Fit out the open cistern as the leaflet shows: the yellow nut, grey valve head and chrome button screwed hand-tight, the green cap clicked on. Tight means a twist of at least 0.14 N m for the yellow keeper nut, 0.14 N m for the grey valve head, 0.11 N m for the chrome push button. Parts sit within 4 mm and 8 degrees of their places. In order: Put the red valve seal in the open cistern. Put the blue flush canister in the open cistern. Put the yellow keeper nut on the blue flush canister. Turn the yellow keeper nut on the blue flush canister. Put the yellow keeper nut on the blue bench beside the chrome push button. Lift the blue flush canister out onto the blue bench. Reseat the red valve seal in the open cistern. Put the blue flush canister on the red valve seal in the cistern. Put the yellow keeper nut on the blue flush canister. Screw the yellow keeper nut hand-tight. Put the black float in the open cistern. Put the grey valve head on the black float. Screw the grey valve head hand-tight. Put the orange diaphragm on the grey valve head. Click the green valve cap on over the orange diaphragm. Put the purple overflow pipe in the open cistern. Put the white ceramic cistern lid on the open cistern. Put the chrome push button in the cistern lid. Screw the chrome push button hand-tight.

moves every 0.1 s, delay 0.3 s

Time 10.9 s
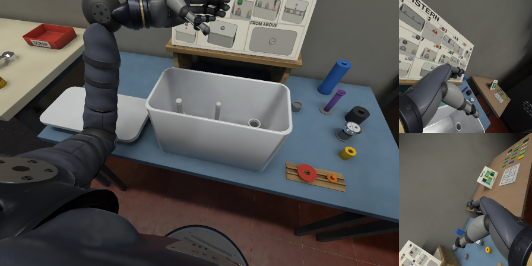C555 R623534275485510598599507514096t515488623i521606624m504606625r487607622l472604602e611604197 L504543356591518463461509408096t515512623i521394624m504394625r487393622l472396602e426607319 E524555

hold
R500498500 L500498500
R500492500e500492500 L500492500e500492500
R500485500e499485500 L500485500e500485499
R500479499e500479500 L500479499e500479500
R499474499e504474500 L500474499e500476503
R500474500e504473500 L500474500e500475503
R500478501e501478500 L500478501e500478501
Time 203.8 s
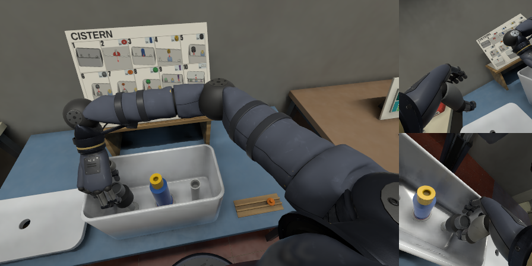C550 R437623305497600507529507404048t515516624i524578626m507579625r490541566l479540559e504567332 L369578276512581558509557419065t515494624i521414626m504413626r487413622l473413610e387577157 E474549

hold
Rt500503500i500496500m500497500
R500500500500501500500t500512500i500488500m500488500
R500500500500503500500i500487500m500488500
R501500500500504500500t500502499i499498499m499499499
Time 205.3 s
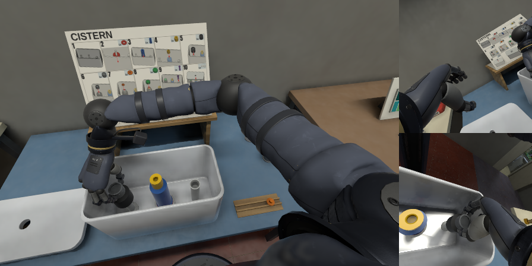C550 R437624305504600507452508413031t515524624i523570625m506570625r490540560l479540554e520568339 L369578276512581558508557419065t515494624i521414626m504413626r487413622l473413610e387577156 E474549

R500500500500543501500r500501498e512496503
R498500502499543500500t504518495r500501498l500501499e507510500
R497500502499544499500t507517496l500501499
R497500502500546498500
R498501501500549497500
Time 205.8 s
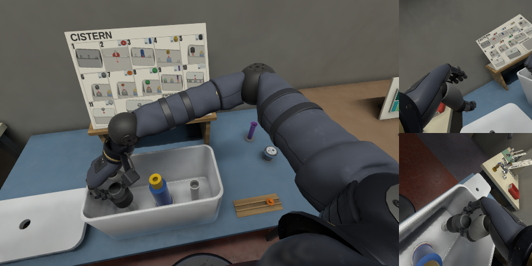C550 R437624304505600502404506474030t511526624i524570626m508572627r490542557l478541552e530565342 L369578276511581558508557419065t515494624i521414626m504413626r487413622l473413610e386577157 E474549

R499500501500552498500
R500500501500554499500
R500500501500554499500
R500500501500555499500e460514481
R500500501501555498500e458502481
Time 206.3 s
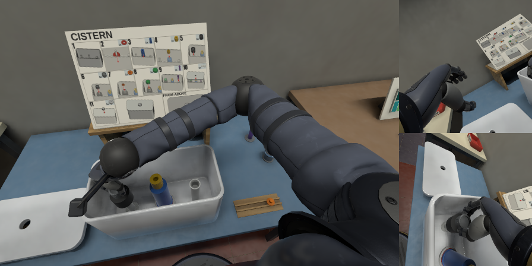C550 R437624305505600495420507560030t516524624i524569626m506570625r490542556l478542551e521572339 L369578276512581558508557419065t515494624i521414626m504413626r487413622l473413610e387577157 E474549

R501500501501554498500e457486482
R501500501500554498500e462487482
R501500501500551499500e469486484
R501500500500544499500e473480486
R501500500500531498500e481482490
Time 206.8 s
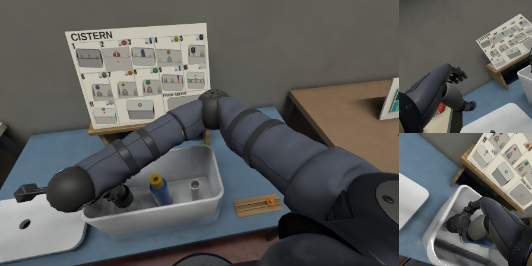C550 R437624305499600492507508599030t515524624i524569626m506570625r490542556l478542551e501572330 L369578276512581558509557419065t515494624i521414626m504413626r487413622l473413610e387577157 E474549

R501500500500515498500
hold
hold
hold
Rt501519494r499501500
